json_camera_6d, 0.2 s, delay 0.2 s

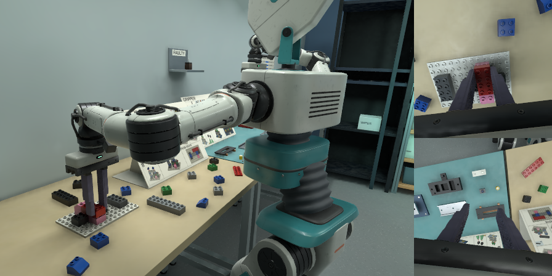R 216 -192 1331, -4 97 26, -76 14 -63, 57. L -303 191 761, -4 97 25, -51 20 -84, 30. Base. Camera 438, 4 -97 -25
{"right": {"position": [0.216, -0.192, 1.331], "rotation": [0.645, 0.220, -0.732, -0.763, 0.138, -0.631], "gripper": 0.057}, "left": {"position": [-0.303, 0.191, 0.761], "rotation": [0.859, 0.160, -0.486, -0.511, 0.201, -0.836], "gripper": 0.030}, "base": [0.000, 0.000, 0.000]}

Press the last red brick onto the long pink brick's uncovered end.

{"right": {"position": [0.215, -0.191, 1.331], "rotation": [0.644, 0.218, -0.733, -0.764, 0.139, -0.630], "gripper": 0.057}, "left": {"position": [-0.303, 0.206, 0.764], "rotation": [0.860, 0.159, -0.486, -0.510, 0.199, -0.837], "gripper": 0.000}, "base": [0.000, 0.000, 0.000]}
